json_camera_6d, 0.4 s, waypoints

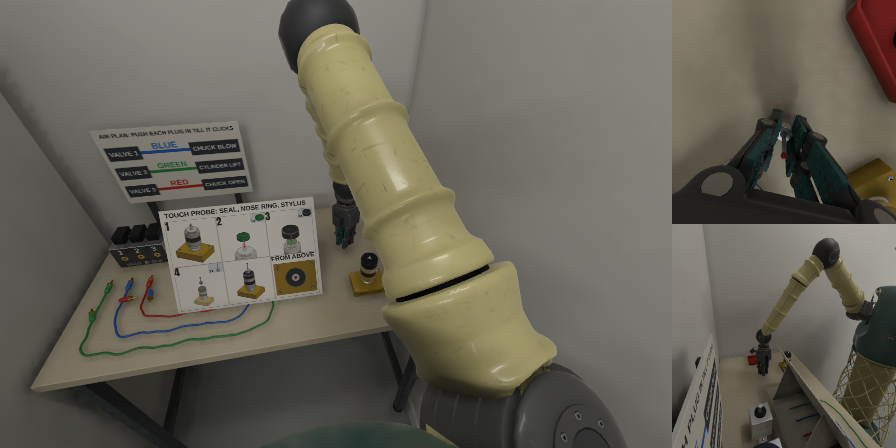R 32 57 1017, -1 77 64, 72 45 -52, 16. Base. Head -40 40. Camera 738, 0 -77 -64
{"arm": {"position": [0.032, 0.057, 1.017], "rotation": [0.689, -0.460, 0.559, 0.724, 0.448, -0.524], "gripper": 0.016}, "base": [0.000, 0.000, 0.000], "head": [-0.690, 0.698]}

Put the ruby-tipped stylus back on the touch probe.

{"arm": {"position": [0.032, 0.000, 0.969], "rotation": [0.324, -0.605, 0.728, 0.946, 0.216, -0.241], "gripper": 0.000}, "base": [0.000, 0.000, 0.000], "head": [-0.687, 0.697]}
